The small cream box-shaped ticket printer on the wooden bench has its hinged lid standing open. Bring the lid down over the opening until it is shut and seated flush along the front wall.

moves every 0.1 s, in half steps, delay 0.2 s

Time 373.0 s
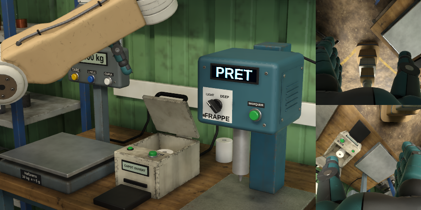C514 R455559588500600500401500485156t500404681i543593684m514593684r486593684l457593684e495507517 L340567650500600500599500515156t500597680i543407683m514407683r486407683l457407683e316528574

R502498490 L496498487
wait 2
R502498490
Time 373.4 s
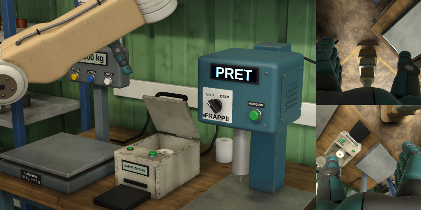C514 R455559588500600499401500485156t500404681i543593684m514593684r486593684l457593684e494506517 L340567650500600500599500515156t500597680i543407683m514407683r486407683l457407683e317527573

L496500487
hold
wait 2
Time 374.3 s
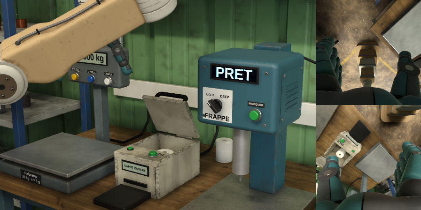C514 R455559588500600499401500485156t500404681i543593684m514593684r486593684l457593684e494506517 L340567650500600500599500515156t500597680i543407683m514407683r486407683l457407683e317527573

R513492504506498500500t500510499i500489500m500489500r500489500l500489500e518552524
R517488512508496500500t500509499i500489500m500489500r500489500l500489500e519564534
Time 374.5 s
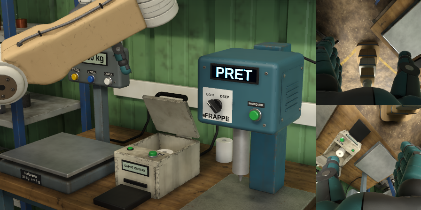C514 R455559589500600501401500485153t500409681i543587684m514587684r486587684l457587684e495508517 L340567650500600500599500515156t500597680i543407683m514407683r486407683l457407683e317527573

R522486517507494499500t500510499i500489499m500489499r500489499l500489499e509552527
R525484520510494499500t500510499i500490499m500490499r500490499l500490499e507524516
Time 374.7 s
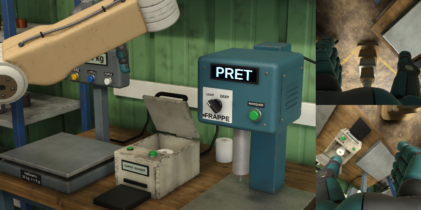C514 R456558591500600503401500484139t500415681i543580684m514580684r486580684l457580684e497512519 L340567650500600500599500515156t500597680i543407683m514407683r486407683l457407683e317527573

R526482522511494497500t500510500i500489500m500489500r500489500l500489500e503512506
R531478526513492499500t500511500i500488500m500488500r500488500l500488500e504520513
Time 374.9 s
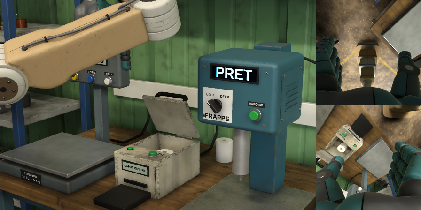C514 R459556594499600505402500482127t500421681i543573684m514573684r486573684l457573684e498517522 L340567650500600500599500515156t500597680i543407683m514407683r486407683l457407683e317527573

R535476530513492499500t500511500i500488500m500488500r500488500l500488500e504534518
R536478532514492497500t500511500i500488500m500488500r500488500l500488500e504536524
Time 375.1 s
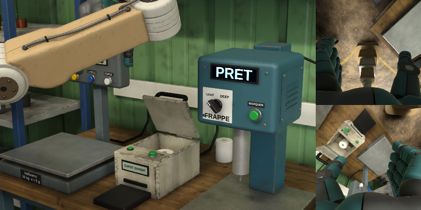C514 R462555598500600509402502480115t500426681i543567683m514567683r486567683l457567683e498516522 L340567650500600500599500515156t500597680i543407683m514407683r486407683l457407683e317527573

R539476532514492497500t500511500i500488500m500488500r500488500l500488500e504536524
R543476533514494497500t500511500i500488500m500488500r500488500l500488500
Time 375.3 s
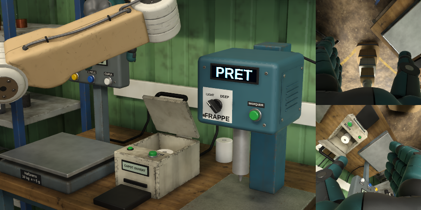C514 R465552602499599514403503476102t500432681i543559684m514559684r486559684l457559684e498518523 L340567650500600500599500515156t500597680i543407683m514407683r486407683l457407683e317527573

R546476533516494496500t500511500i500488500m500488500r500488500l500488500
R549476533514492495500t500511500i500488500m500488500r500488500l500488500
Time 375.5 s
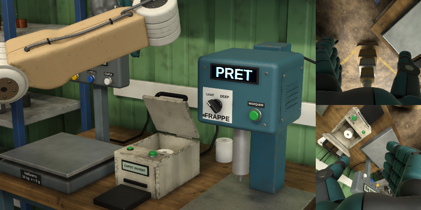C514 R470549607499598519404504473089t500438681i543552684m514552684r486552684l457552684e498520524 L340567650500600500599500515156t500597680i543407683m514407683r486407683l457407683e317527573

R550476532514492495500t500511500i500488500m500488500r500488500l500488500
R552482534513494493500t500512500i500488500m500488500r500488500l500488500
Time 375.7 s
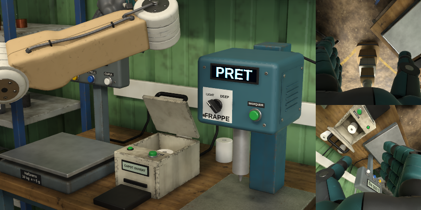C514 R475547612500597524404507471076t500443681i543545684m514545684r486545684l457545684e498521526 L340567650500600500599500515156t500597680i543407683m514407683r486407683l457407683e317527573

R555484531511494492500t500512500i500488500m500488500r500488500l500488500
R553490529510494493500t500512500i500495500m500495500r500495500l500495500
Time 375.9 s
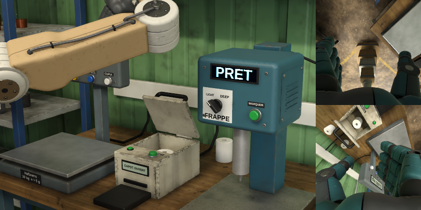C514 R481544616500596529406509468064t500449681i543538684m514538684r486538684l457538684e498524528 L340567650500600500599500515156t500597680i543407683m514407683r486407683l457407683e317527573

R552494528510494493500t500512500i500495500m500495500r500495500l500495500
R552498525509494492500t500513500
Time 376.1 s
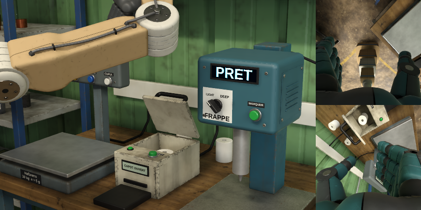C514 R487543620501595532407513466050t500455681i543531684m514531684r486531684l457531684e498527531 L340567650500600500599500515156t500597680i543407683m514407683r486407683l457407683e317527573

R551502521507494490500t500505498i500496499m500496499r500496499l500496499
R548506521506494492500t500502500i500499500m500499500r500499500l500499500
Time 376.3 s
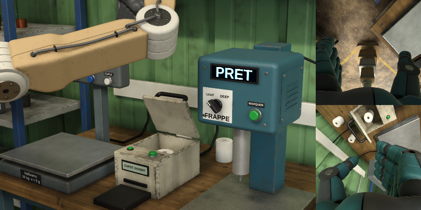C514 R494542624502594535408515464042t500461681i543528684m514528684r486528684l457528684e498528533 L340567650500600500599500515156t500597680i543407683m514407683r486407683l457407683e317527573

R546510519503494492500t500502500
R543514519502494493500t500509498i500497499m500497499r500497499l500497499
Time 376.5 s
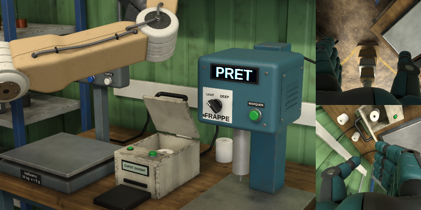C514 R500543627504593537409519462034t500467681i543526684m514526684r486526684l457526684e497530535 L340567650500600500599500515156t500597680i543407683m514407683r486407683l457407683e317527573

R539520518499494493500t500502500i500501500m500501500r500501500l500501500
R534522515497492491500t500502500i500499500m500499500r500499500l500499500
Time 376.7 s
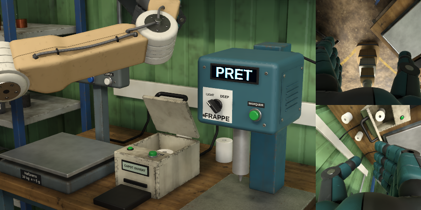C514 R505544630505592538411521460033t500467680i543526683m514526683r486526683l457526683e497532538 L340567650500600500599500515156t500597680i543407683m514407683r486407683l457407683e317527573

R529524513496492493500t500500501i500501501m500501501r500501501l500501501
R524528510494492494500
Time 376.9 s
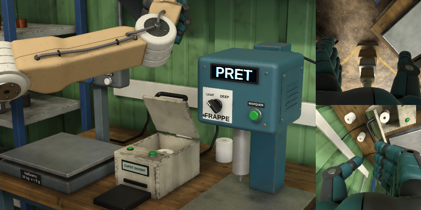C514 R510546633505592538412522457028t500470680i543525683m514525683r486525683l457525683e495534542 L340567650500600500599500515156t500597680i543407683m514407683r486407683l457407683e317527573

R518530510493490496500i500501500m500501500r500501500l500501500
R514532509492490494500
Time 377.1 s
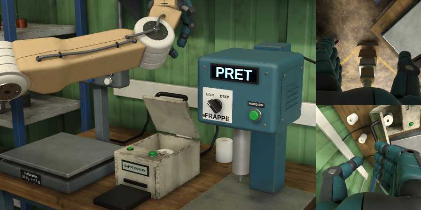C514 R514549635506593536415523454029t500470680i543525683m514525683r486525683l457525683e494536545 L340567650500600500599500515156t500597680i543407683m514407683r486407683l457407683e317527573

R508534506490490496500
R504534504490490496500
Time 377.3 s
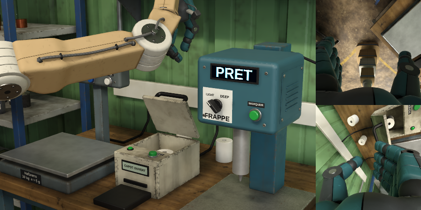C514 R517553636505594534417523449030t500470681i543526684m514526684r486526684l457526684e492538549 L340567650500600500599500515156t500597680i543407683m514407683r486407683l457407683e317527573

R501534504489488497500
R496532501489488497500
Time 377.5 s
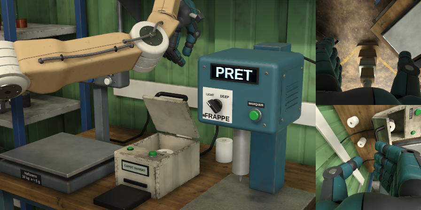C514 R518557638505595530419522445030t500470681i543526683m514526683r486526683l457526683e490539552 L340567650500600500599500515156t500597680i543407683m514407683r486407683l457407683e317527573

R490530501489488497500
R490530498487488498500
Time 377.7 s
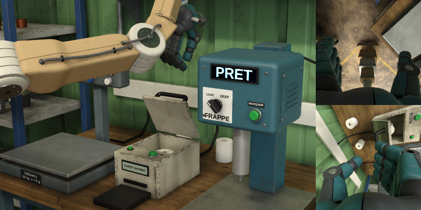C514 R519562639505596526422520440030t500470681i543526683m514526683r486526683l457526683e488540556 L340567650500600500599500515156t500597680i543407683m514407683r486407683l457407683e317527573

R489528500487488498500
R487526498490488498500
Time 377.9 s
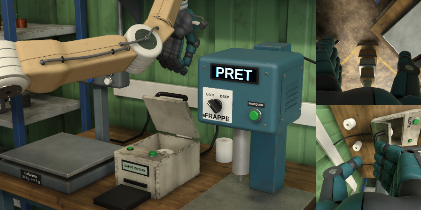C514 R519565639504598522426517436030t500470681i543526683m514526683r486526683l457526683e486541559 L340567650500600500599500515156t500597680i543407683m514407683r486407683l457407683e317527573

R485524495490488498500
R486520494490490498500
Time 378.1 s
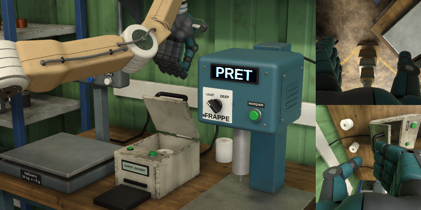C514 R518569640503599517429514431030t500470681i543526683m514526683r486526683l457526683e483542562 L340567650500600500599500515156t500597680i543407683m514407683r486407683l457407683e317527573

R485516495492490500500
R483514494492492500500
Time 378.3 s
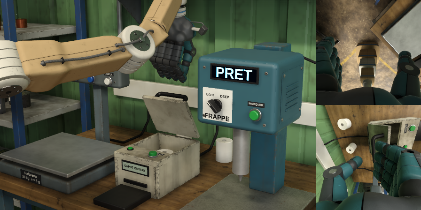C514 R517572640503599513433511427030t500470681i543526683m514526683r486526683l457526683e481542564 L340567650500600500599500515156t500597680i543407683m514407683r486407683l457407683e317527573

R485512493492492500500
R486510491494494500500
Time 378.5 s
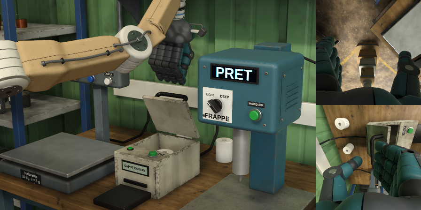C514 R516574640502600509436508424030t500470681i543526683m514526683r486526683l457526683e479542566 L340567650500600500599500515156t500597680i543407683m514407683r486407683l457407683e317527573

R487506493497496500500
R492502491497496500500
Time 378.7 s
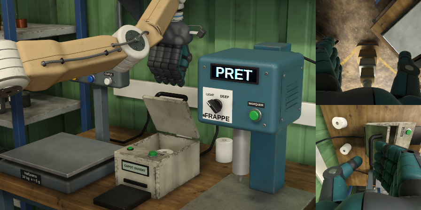C514 R515576640502600506438505422030t500470681i543526683m514526683r486526683l457526683e477542568 L340567650500600500599500515156t500597680i543407683m514407683r486407683l457407683e317527573

R493500493
L493500481
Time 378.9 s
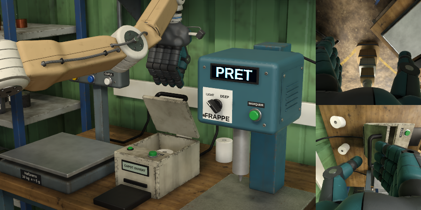C514 R514577640502600504440504420030t500470681i543526683m514526683r486526683l457526683e477542569 L340567650500600500599500515156t500597680i543407683m514407683r486407683l457407683e317527573

hold
hold
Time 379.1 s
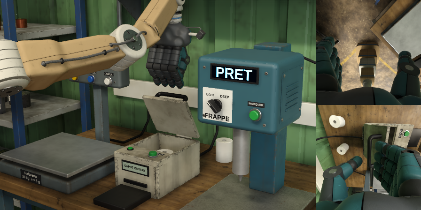C514 R514577640501600503441503420030t500470681i543526683m514526683r486526683l457526683e476542569 L340567650500600500599500515156t500597680i543407683m514407683r486407683l457407683e317527573

hold
R493500490
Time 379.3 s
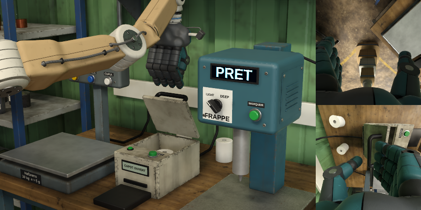C514 R514578641502600503441503420030t500470681i543526683m514526683r486526683l457526683e476542569 L340567650500600500599500515156t500597680i543407683m514407683r486407683l457407683e316529574

R493504490
R496508490500500500500
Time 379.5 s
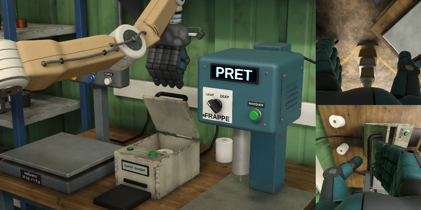C514 R513578641502600503441503420030t500470681i543526683m514526683r486526683l457526683e476542569 L340567650500600500599500515156t500597680i543407683m514407683r486407683l457407683e316529574

R496512493499500501500
R493516493
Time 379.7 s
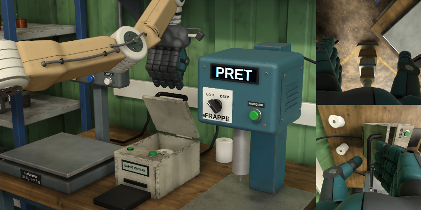C514 R513579640502600503441503420030t500470681i543526683m514526683r486526683l457526683e476543569 L340567650500600500599500515156t500597680i543407683m514407683r486407683l457407683e316529574

R492516491499500501500
R495516489
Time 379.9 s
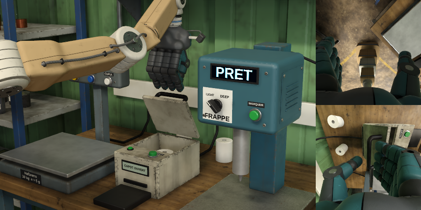C514 R513581640501600502441502420030t500470681i543526683m514526683r486526683l457526683e476543569 L340567650500600500599500515156t500597680i543407683m514407683r486407683l457407683e316529574

R495516489
R496516490499502501500
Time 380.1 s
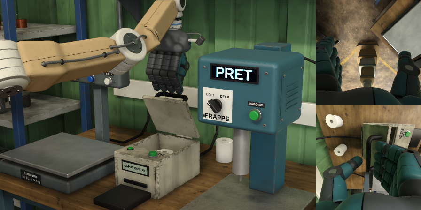C514 R513583640500600501441501419030t500470681i543526683m514526683r486526683l457526683e476544569 L340567650500600500599500515156t500597680i543407683m514407683r486407683l457407683e316529574

R495512491
R492508491
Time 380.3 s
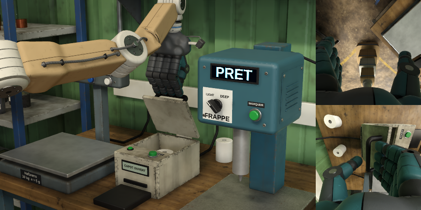C514 R513585640500600501441501420030t500470681i543526683m514526683r486526683l457526683e476546569 L340567650500600500599500515156t500597680i543407683m514407683r486407683l457407683e316529574

R493506490
hold
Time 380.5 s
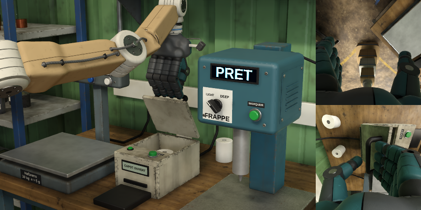C514 R513587640500600500440500420030t500470681i543526683m514526683r486526683l457526683e476546569 L340567650500600500599500515156t500597680i543407683m514407683r486407683l457407683e316529574

hold
hold
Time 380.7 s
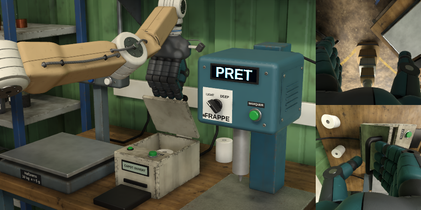C514 R513588640500600500440500420030t500470681i543526683m514526683r486526683l457526683e476547569 L340567650500600500599500515156t500597680i543407683m514407683r486407683l457407683e316529574

hold
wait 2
R492496489
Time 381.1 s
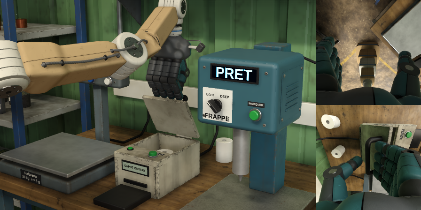C514 R513587640500600500440500420030t500470681i543526683m514526683r486526683l457526683e476547569 L340567650500600500599500515156t500597680i543407683m514407683r486407683l457407683e316529574

R492494486
R493494487
